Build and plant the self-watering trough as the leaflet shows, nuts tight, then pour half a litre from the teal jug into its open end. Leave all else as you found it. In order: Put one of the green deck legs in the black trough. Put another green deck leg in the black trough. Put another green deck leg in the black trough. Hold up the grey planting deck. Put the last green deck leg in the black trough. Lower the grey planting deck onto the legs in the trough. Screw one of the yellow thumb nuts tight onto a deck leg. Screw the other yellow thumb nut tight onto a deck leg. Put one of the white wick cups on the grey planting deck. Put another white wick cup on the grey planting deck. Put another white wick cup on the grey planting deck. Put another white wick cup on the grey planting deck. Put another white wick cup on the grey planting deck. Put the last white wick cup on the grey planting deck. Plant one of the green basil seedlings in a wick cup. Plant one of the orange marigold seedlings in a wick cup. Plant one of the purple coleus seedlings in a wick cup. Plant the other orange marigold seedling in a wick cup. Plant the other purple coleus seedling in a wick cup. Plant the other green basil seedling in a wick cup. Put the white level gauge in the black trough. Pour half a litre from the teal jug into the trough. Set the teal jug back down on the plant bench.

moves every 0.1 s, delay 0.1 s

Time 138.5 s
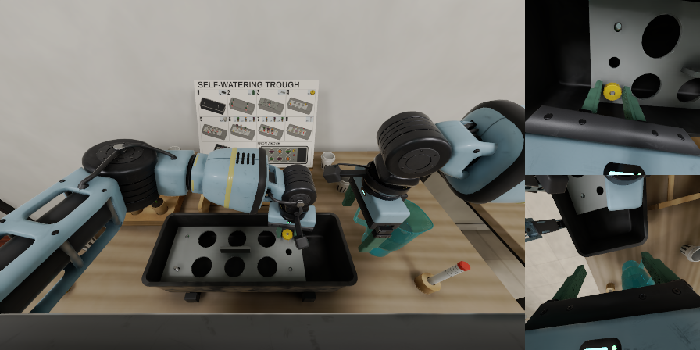C545 R554595300500600500499500600100e627540277 L521630311500600500401500513036e446558303 E500546

L500500499500446500500
L500500499500445500500
L500501500500446500500
L500501501500449500500
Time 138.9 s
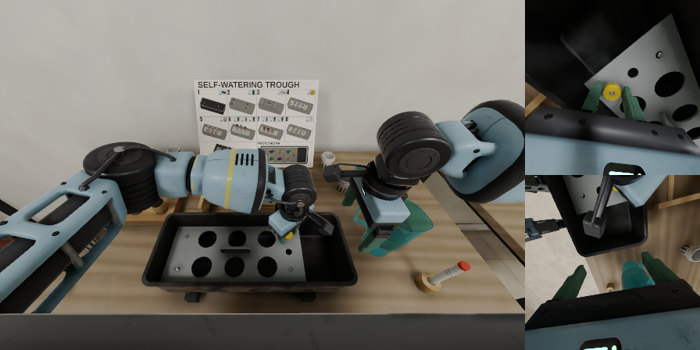C545 R554595300500600500499500600100e627540277 L521630311500600500429500430036e446560302 E500546

L500500500500468500500
L500500500500488500500
hold
L500500500500500500464
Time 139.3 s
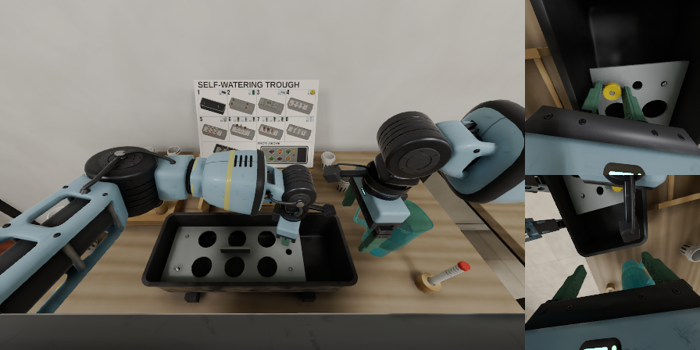C545 R554595300500600500499500600100e627540277 L521630311500600500470500405036e445561302 E500546

hold
hold
hold
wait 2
L500500500500521500500
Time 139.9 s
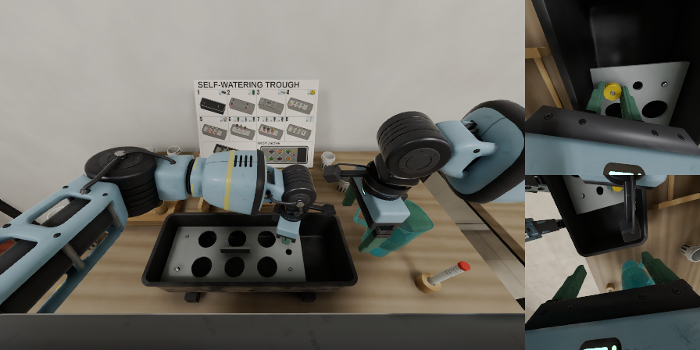C545 R554595300500600500499500600100e627540277 L521630311500600500470500405028e445561302 E500546

L500500500500542500500
L500500500500550500500e502492502
L500500500500551500500
L500500500500551500500
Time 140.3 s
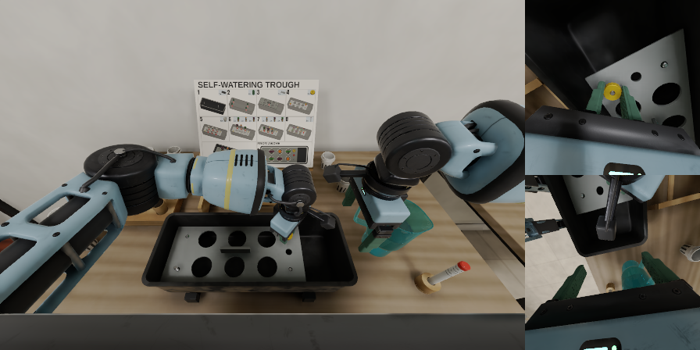C545 R554595300500600500499500600100e627540277 L521630311500600500429500430028e446559302 E500546

L500500500500551500500
L500500500500551500500
L500500500500551500500
L500500500500551500500
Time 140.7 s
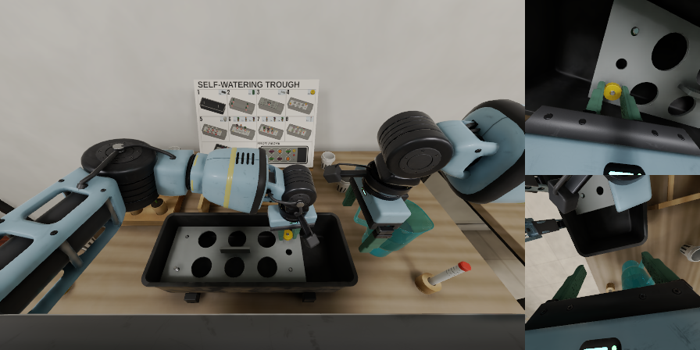C545 R554595300500600500499500600100e627540277 L521630311500600500400500498028e446558303 E500546

L500500500500551500500
L500500500500551500500
L500500500500551500500
L501500500500551500500
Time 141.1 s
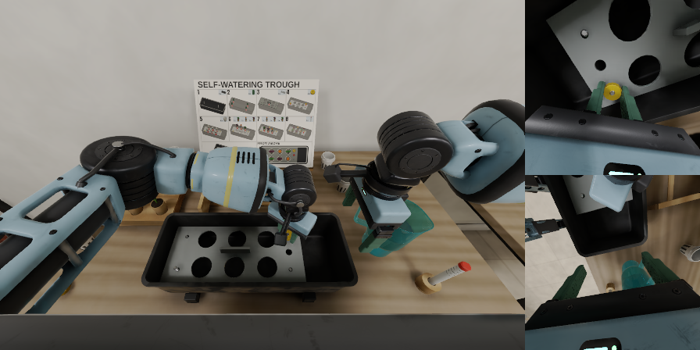C545 R554595300500600500499500600100e627540277 L521630311500600500426500567028e446556303 E500546

L501500500500550500500
L501500500500550500500e502494500
L501500500500551500500
L501500500500551500500
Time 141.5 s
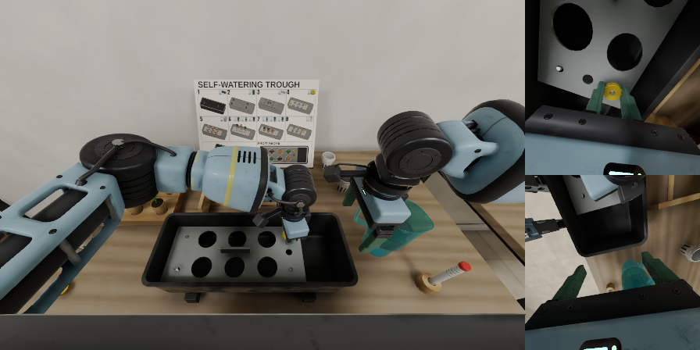C545 R554595300500600500499500600100e628540277 L521630311500600500491500600028e447555303 E500546

L501500500500551500500
L500500500500551500500
L500500500500551500500
L501500500500551500500
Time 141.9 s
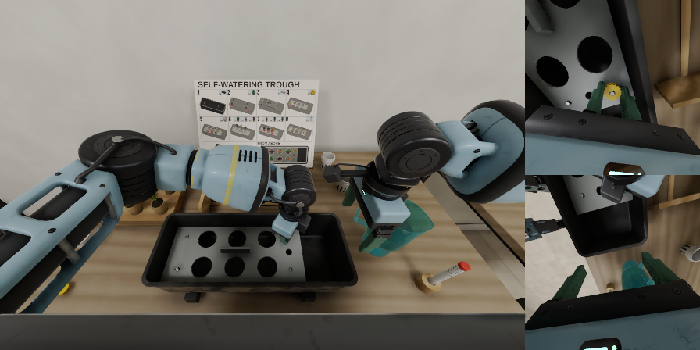C545 R554595300500600500499500600100e627540277 L521630311500600500562500579028e447554303 E500546

L501500500500551500500
L501500500500551500500
L500500500500551500500
L500500500500550500500
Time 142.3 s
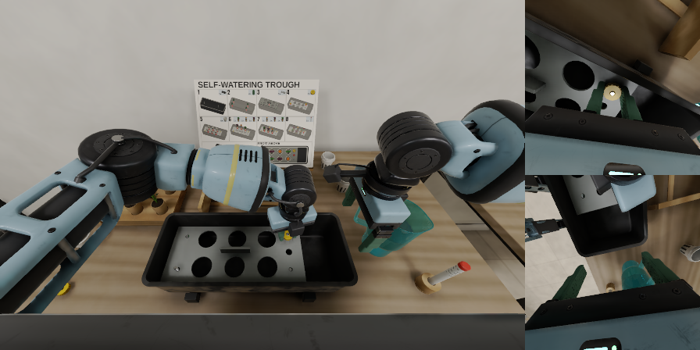C545 R554595300500600500499500600100e627540277 L521630311500600500599500515028e447554303 E500546

L500500500500550500500
L500500499500551500500
L500500499500551500500
L500500500500551500500
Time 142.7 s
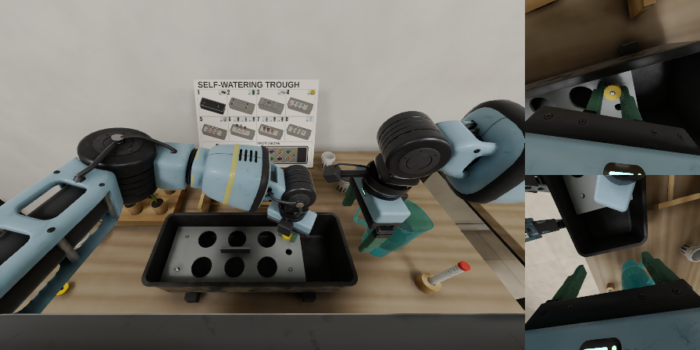C545 R554595300500600500499500600100e627540277 L521630311500600500583500444028e447553303 E500546

L500500500500548500500e503495500
L500500500500530500500
L500500500500511500500
hold
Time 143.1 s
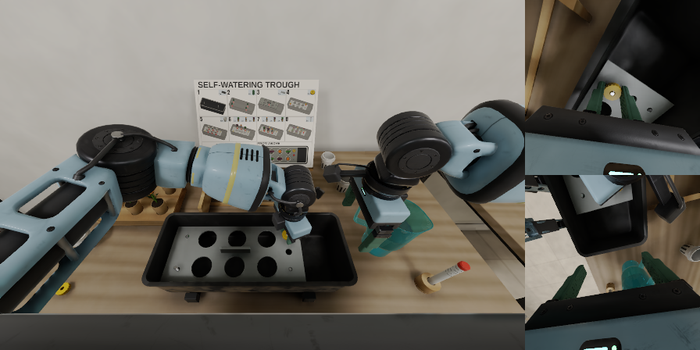C545 R554595300500600500499500600100e627540277 L521631311500600500533500406028e448552303 E500546

hold
L500500500500500500515
L500499500500496500508
L500499500500477500500
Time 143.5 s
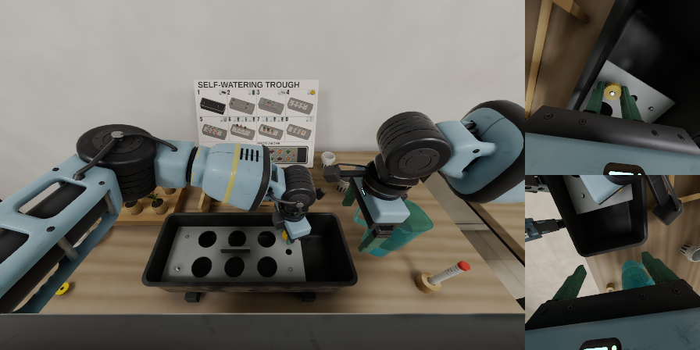C545 R554595300500600500499500600100e627540277 L521630311500600500532500405034e448552303 E500546

L499500500500457500500
L500500500500448500500
L500500500500446500500
L500500500500445500500
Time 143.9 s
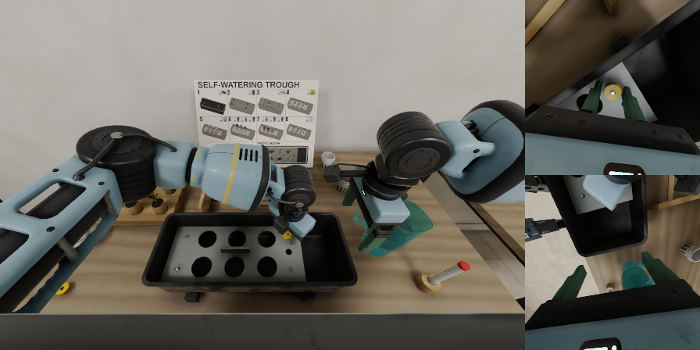C545 R554595300500600500499500600100e627540277 L521630311500600500575500434036e447552303 E500546

L500500500500446500500
L500500500500446500500
L500500500500445500500
L500500500500445500500e501499500
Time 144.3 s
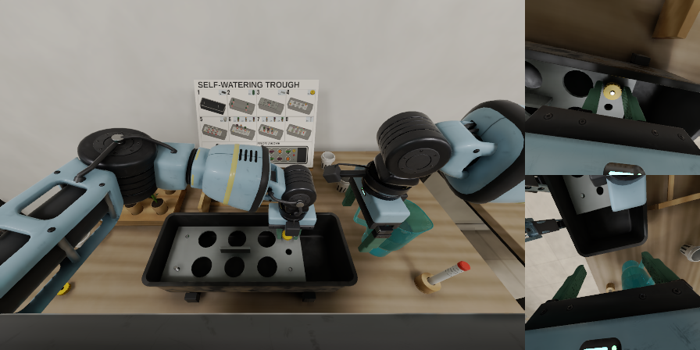C545 R554595300500600500499500600100e627540277 L521630311500600500600500498036e447553303 E500546

L500500500500446500500
L500500500500446500500
L500501500500446500500
L500500500500446500500
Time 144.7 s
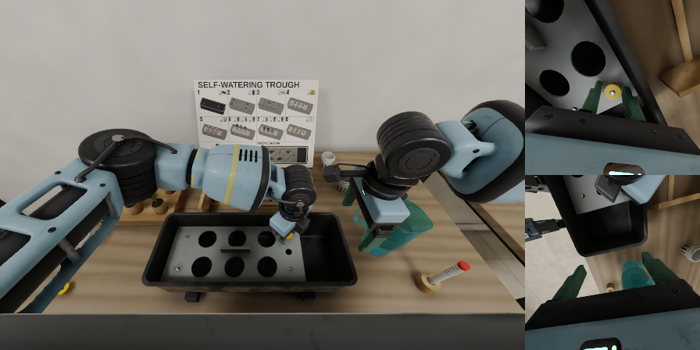C545 R554595301500600500499500600100e627540277 L521630311500600500563500578036e447554303 E500546

L500500500500445500500
L500500500501445500500
L500500500501446500500
L500500500500446500500
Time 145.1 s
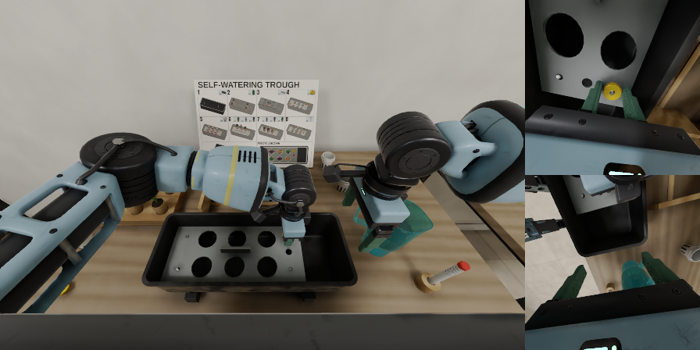C545 R554595300500600500499500600100e627540277 L521630311500600500497500600036e447555303 E500546

L500500500500445500500e500501500
L500500500500445500500
L500499500500446500500
L500500500500446500500
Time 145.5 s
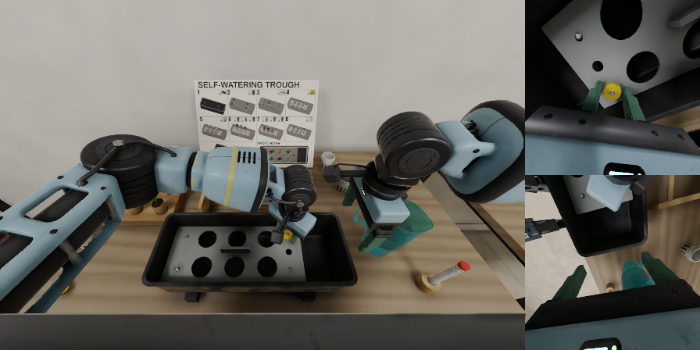C545 R554595300500600500499500600100e627540277 L521630311500600500419500559036e447556303 E500546

L500500500501446500500
L500500500500446500500
L500500500500446500500
L500500500500445500500e500501500
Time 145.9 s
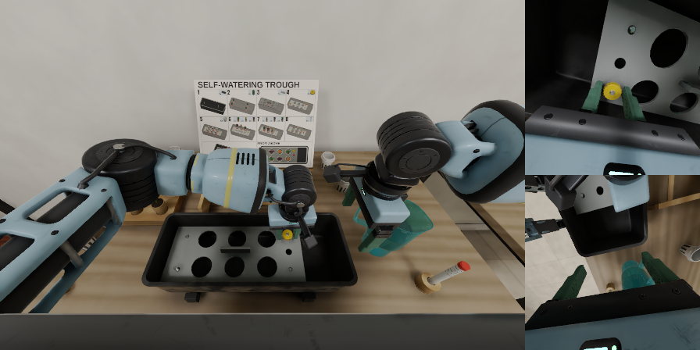C545 R554595300500600500499500600100e627540277 L521630311500600500401500483036e446558303 E500546

L500500500500445500500
L500500500500446500500
L500501500500450500500
L499500500500468500500
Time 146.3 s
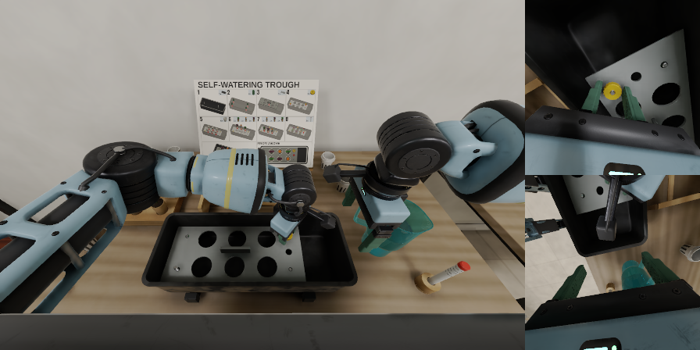C545 R554595300500600500499500600100e627540277 L521630311500600500444500417036e446559302 E500546

L500500500500488500500
L500500500
L500500500500500500464
hold
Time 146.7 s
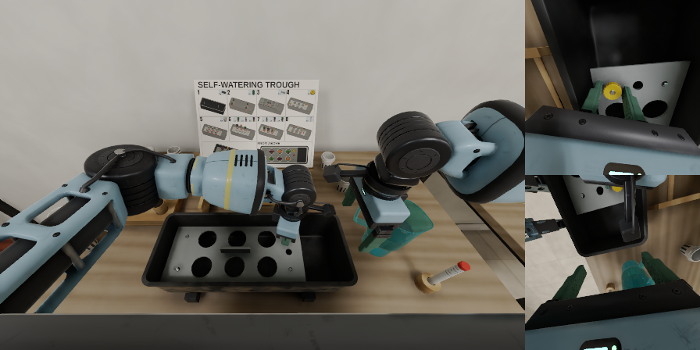C545 R554595300500600500499500600100e627540277 L521630311500600500470500405036e446560302 E500546

hold
hold
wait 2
L500500500500521500500
L500500500500542500500
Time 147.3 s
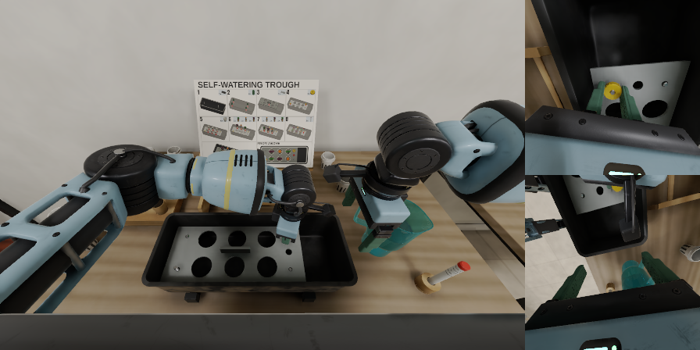C545 R554595300500600500499500600100e627540277 L521630311500600500470500405027e445560302 E500546

L500500500500550500500
L500500500500550500500
L500500500500551500500
L500500500500551500500
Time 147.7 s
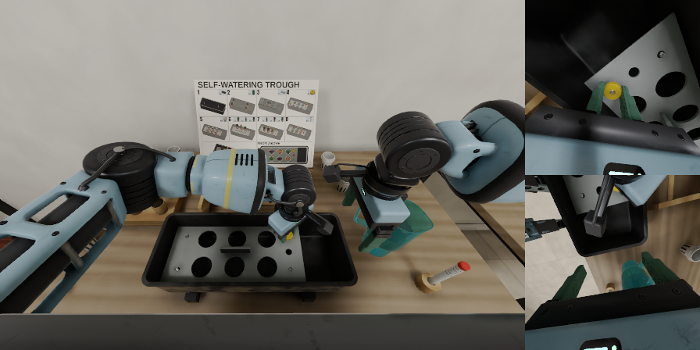C545 R554595300500600500499500600100e627540277 L521630311500600500417500444027e446559302 E500546

L500500500500551500500
L500500500500551500500
L500500499500551501500e502493501
L500500499500551501500
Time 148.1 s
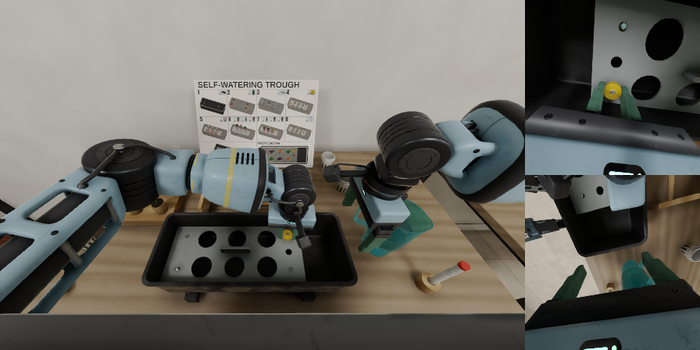C545 R554595300500600500499500600100e627540277 L521630311500600500401500516027e446558303 E500546

L500500499500551500500
L500500499500551500500
L500500499500551500500
L500500499500551500500
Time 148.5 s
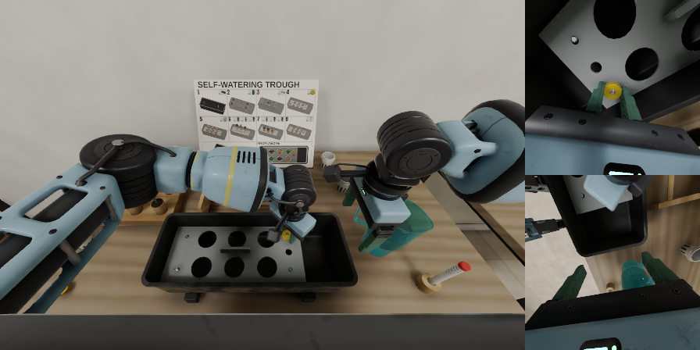C545 R554595300500600500499500600100e627540277 L521630311500600500439500579027e446556303 E500546

L500500499500551500500
L500501500500551500500
L500501500500551500500
L500500500500551500500
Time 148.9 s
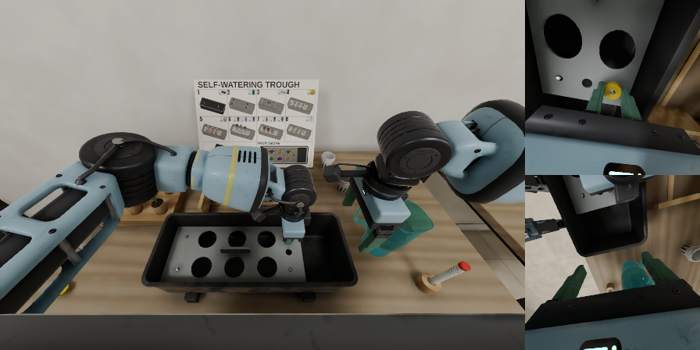C545 R554595300500600500499500600100e627540277 L521630311500600500510500600027e447555303 E500546

L499501500500551500500
L499501500500551500500
L500501500500551500500e502495500
L500501500500552500500
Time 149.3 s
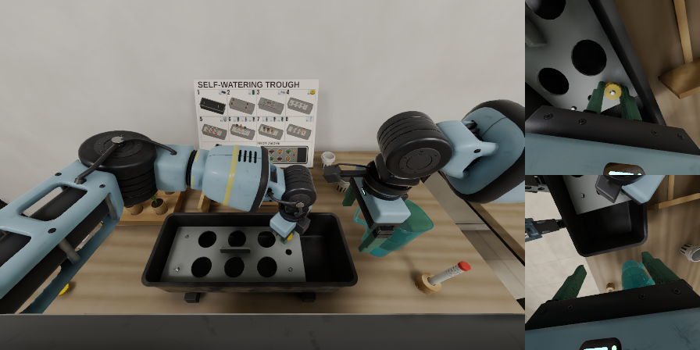C545 R554595300500600500499500600100e627540277 L521630311500600500575500566027e447554303 E500546

L500501500500552500500
L500501500500552500500
L500501500500552500500
L500501501500552500500
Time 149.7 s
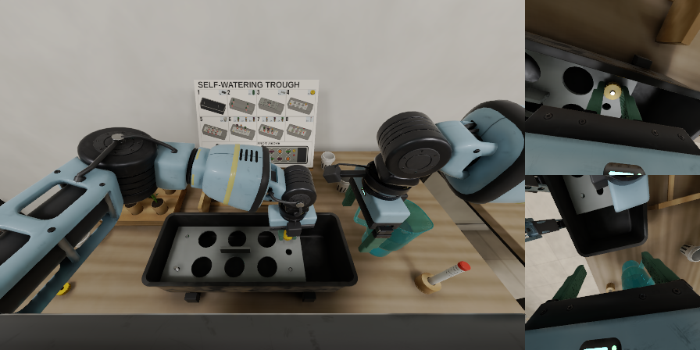C545 R554595300500600500499500600100e627540277 L521630311500600500600500498027e447553303 E500546

L500501501500552500500
L500501501500552500500
L500501500500553500500
L500500500501550500500
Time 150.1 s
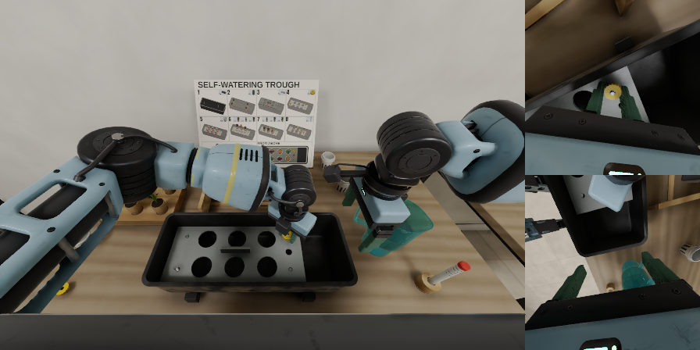C545 R554595300500600500499500600100e627540277 L521630311500600500572500431027e447553303 E500546

L500500500501532500500
L501500501500513500500
hold
hold
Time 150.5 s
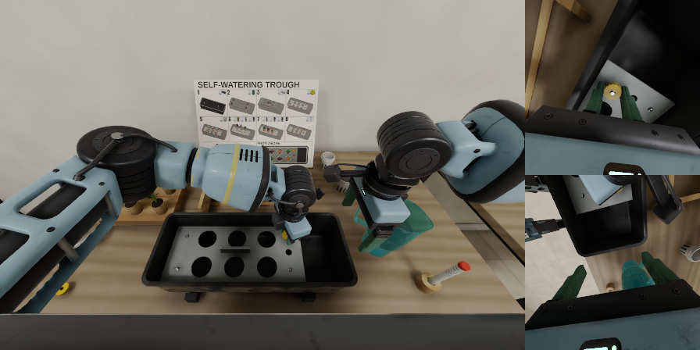C545 R554595300500600500499500600100e627540277 L521630311500600500533500406028e448552303 E500546

L500500501500501500515
L500500501500501500508
hold
hold
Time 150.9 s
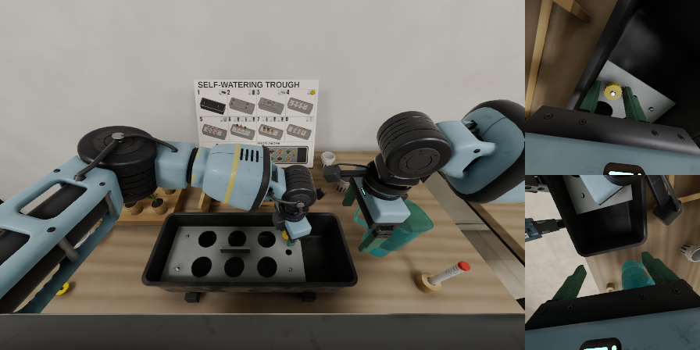C545 R554595300500600500499500600100e627540277 L521630311500600500532500405036e448552303 E500546

L500500499500496500500
L500500500500477500500
L500500500500457500500e500498500
L500500500500447500500
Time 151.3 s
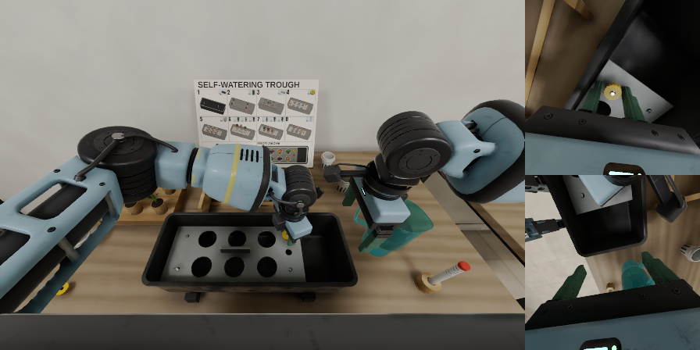C545 R554595300500600500499500600100e627540277 L521630311500600500545500411036e448553303 E500546

L500500500500446500500
L500501500500446500500
L500500500501449500500
L500500500501467500500
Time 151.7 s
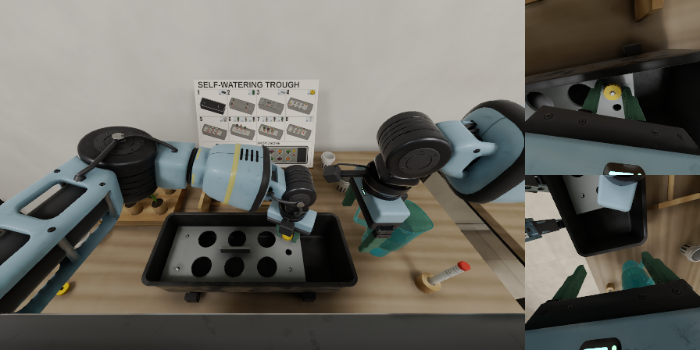C545 R554595300500600500499500600100e627540277 L521630311500600500595500469036e448553303 E500546

hold
hold
L500500500499500500464
hold
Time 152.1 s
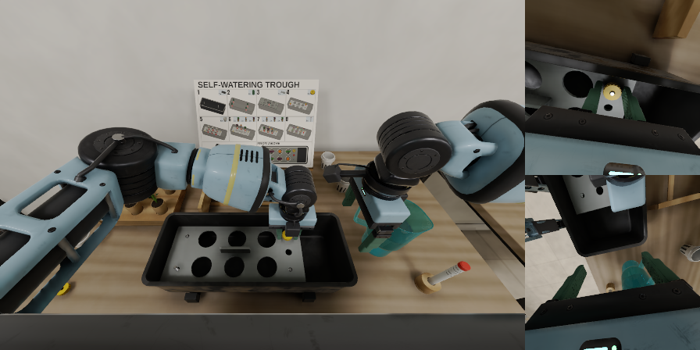C545 R554595300500600500499500600100e627540277 L521630311500600501600500498036e448553303 E500546

L500500500500500500500
hold
hold
hold
L500500500500517500500
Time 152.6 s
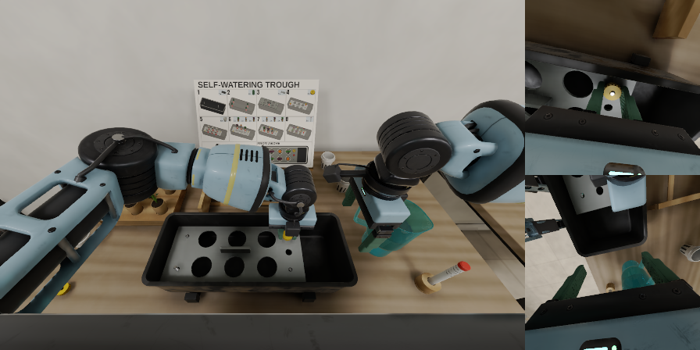C545 R554595300500600500499500600100e627540277 L521630311500600500600500498028e448553303 E500546

L500500500500534500500
L500500500500542500500
L500500500500543500500
L500500500500543500500
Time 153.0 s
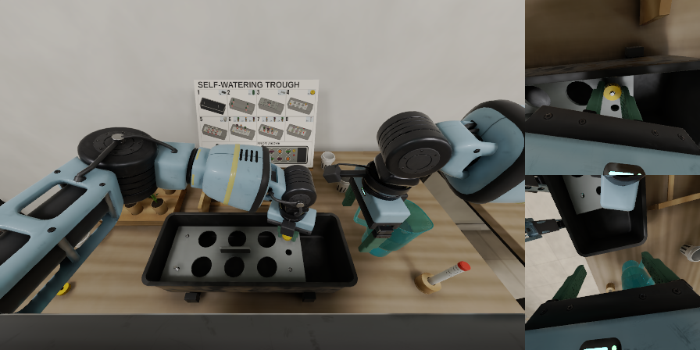C545 R554595300500600500499500600100e627540277 L521630311500600500592500461028e447553303 E500546

L500500500500543500500
L500500500500543500500
L500500501500539500500
L500500501500526501500
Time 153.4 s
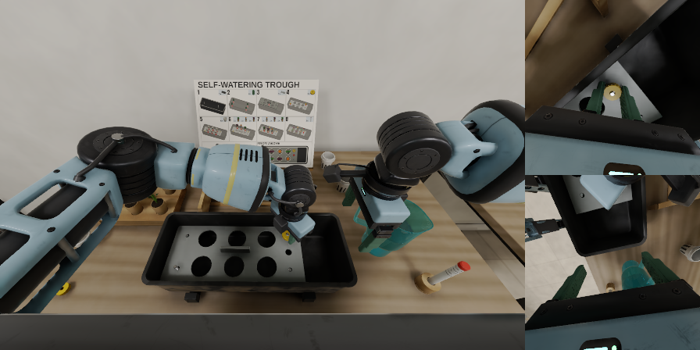C545 R554595300500600500499500600100e627540277 L521630311500600500553500415028e447553303 E500546

L499500501
hold
hold
L499500501501501500514
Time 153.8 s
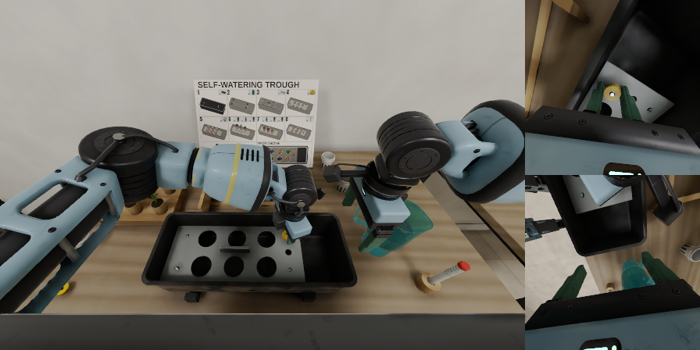C545 R554595300500600500499500600100e627540277 L521630311500600500533500406028e448553303 E500546

L499500501501501500509
hold
hold
L500495500500498500500
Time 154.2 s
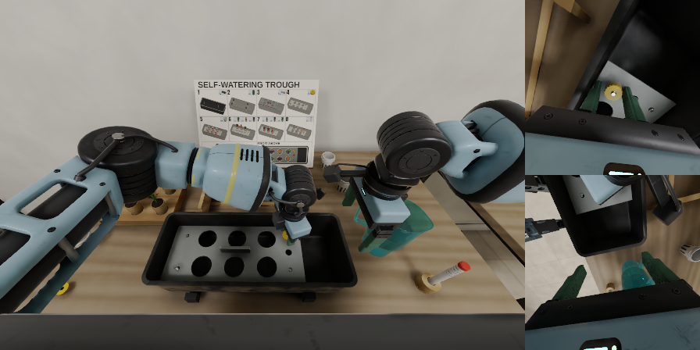C545 R554595300500600500499500600100e627540277 L521630311500600500532500405037e448553303 E500546

L500487500500494500500
L499478500500490500500e497484501
L498471500500487500505
L494470500500484500503
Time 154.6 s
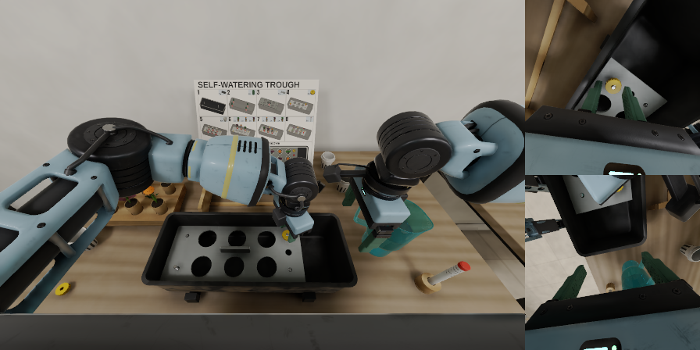C545 R554595300500600500499500600100e627540277 L520624311500600500542501409037e447549303 E500546

L487475498499482500500
L485484498500485500500
L492492499
L498498500500498500500
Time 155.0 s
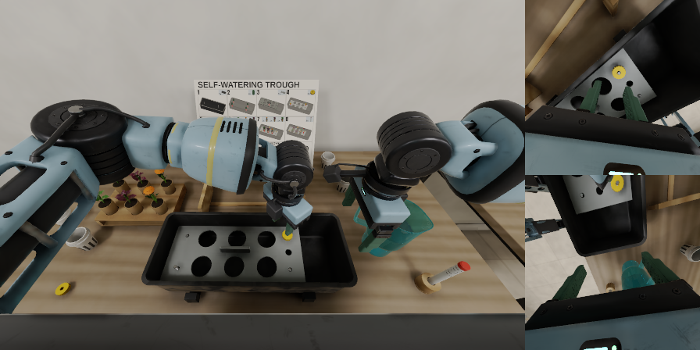C545 R554595300500600500499500600100e628540277 L516614311500600501561501421040e442542303 E500546

hold
hold
hold
hold
L485500498500492500504
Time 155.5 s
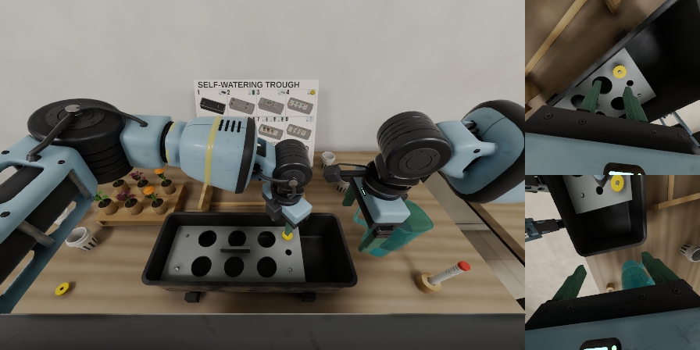C545 R554595300500600500499500600100e627540277 L516614311500600500562500421040e441542303 E500546

L470500495500484500500
L461500496500481500500
L461500496499481500500
L462500497499481500500
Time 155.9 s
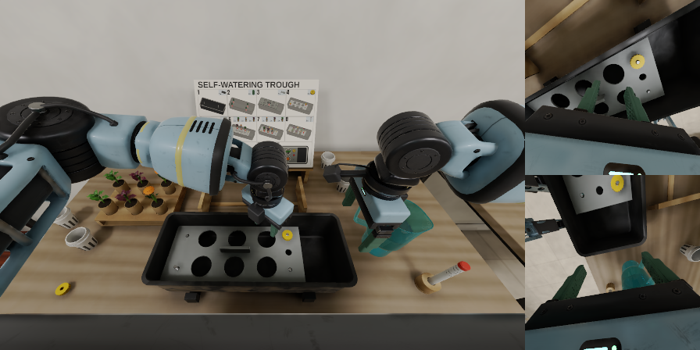C545 R554595300500600500499500600100e628540277 L503614309500600500577500437044e431541303 E500546

L463500496500481500500e464494492
L462500496500481500500
L462500495500481500500
L462499495500481500500
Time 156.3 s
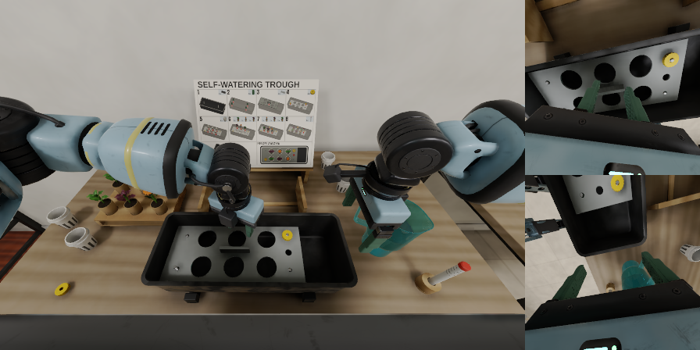C545 R554595300500600500499500600100e627540277 L487614307500600500592500461044e415539299 E500546

L462499495500481501500
L462499495499481501500
L462500495499481500504e466497480
L462500496500481500500
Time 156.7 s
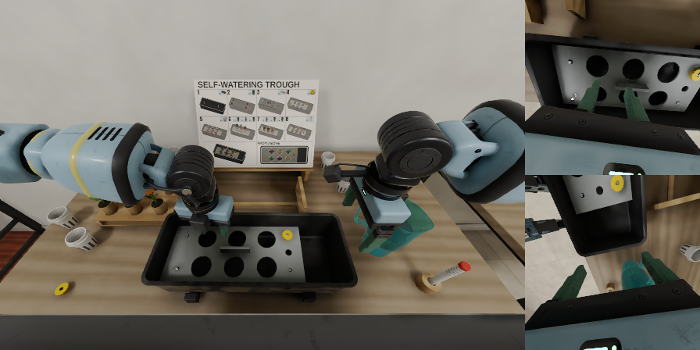C545 R554595300500600500499500600100e627540277 L473614305500600500599500485044e399539292 E500546

L462500495500481500500
L462500495500481500500
L462500495500481501500
L462500495500481501500
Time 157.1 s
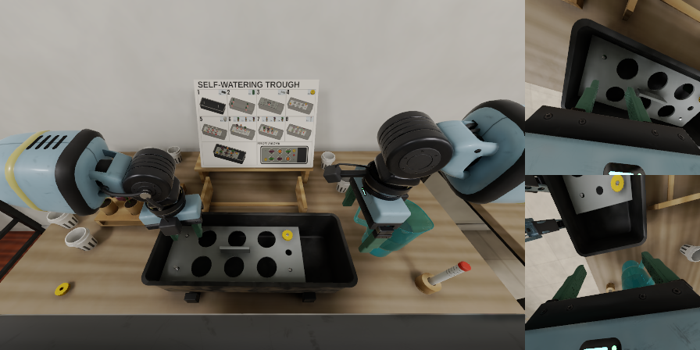C545 R554595300500600500499500600100e627540277 L454613303500600500598499518048e384539282 E500546

L462500494500481500503
L462500493500481500500e473501466
L462500492500481500496
L462501490500481500500
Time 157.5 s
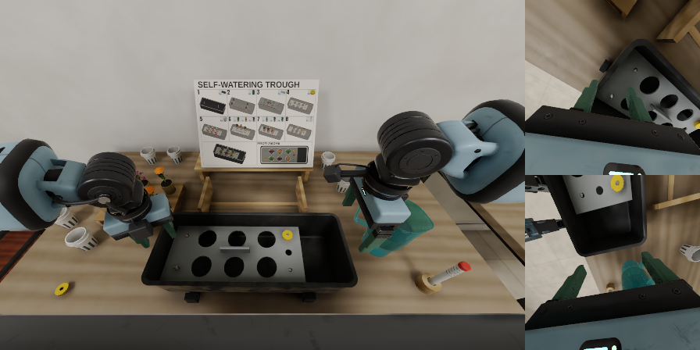C545 R554595300500600500499500600100e627540277 L438614300500600501589500545051e372540268 E500546

L461501489500480500500
L461500489499480501500
L461500490499481501500
L462500490500481500500
